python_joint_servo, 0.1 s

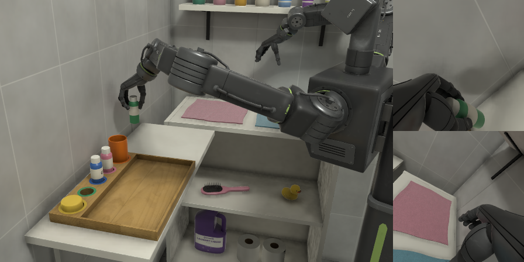R joints -3 130 10 113 110 -48 33, 482 -333 234, 0 0 -100, 100 0 0, 81, tips 13 -10 103, 18 89 104, 3 90 105, -11 90 102, -24 88 86. L joints 118 40 -116 83 77 -69 70, 645 258 159, 1 0 -100, -91 -42 -1, 25, tips 13 -19 104, 17 -56 105, 3 -56 105, -11 -49 102, -23 -51 92. Torso joints 643. Base. Camera -192 1007 538, 56 -73 -39, -79 -62 2
right.servo_j([-0.046, 2.263, 0.178, 1.968, 1.918, -0.833, 0.574])
right.gripper.move(0.081)
right.move_thumb(0.013, -0.010, 0.103)
right.move_index(0.018, 0.089, 0.104)
right.move_middle(0.003, 0.090, 0.105)
right.move_ring(-0.011, 0.090, 0.102)
right.move_little(-0.024, 0.088, 0.086)
left.servo_j([2.054, 0.692, -2.029, 1.446, 1.343, -1.211, 1.223])
left.gripper.move(0.025)
left.move_thumb(0.013, -0.019, 0.104)
left.move_index(0.017, -0.056, 0.105)
left.move_middle(0.003, -0.056, 0.105)
left.move_ring(-0.011, -0.049, 0.102)
left.move_little(-0.023, -0.051, 0.092)
torso.move(0.643)
base.move(0.000, 0.000, 0.000)

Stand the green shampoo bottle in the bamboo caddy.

right.servo_j([-0.046, 2.264, 0.178, 1.968, 1.916, -0.832, 0.575])
left.servo_j([2.111, 0.865, -2.025, 1.524, 1.340, -1.234, 1.112])
left.gripper.move(0.010)
left.move_thumb(0.015, -0.040, 0.097)
left.move_index(0.017, -0.044, 0.101)
left.move_middle(0.003, -0.048, 0.102)
left.move_little(-0.023, -0.052, 0.092)
